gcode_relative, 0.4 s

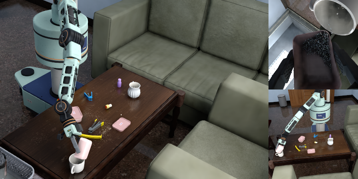R 694 -595 549, 81 -35 -48, -12 69 -71, 66. Camera 1422 -1425 1696, -41 71 -58, 83 56 9

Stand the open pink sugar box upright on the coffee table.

G91 G1 X0.1 Y2.9 Z0.3 A-0.6 B2.9 C1.2 S57.0
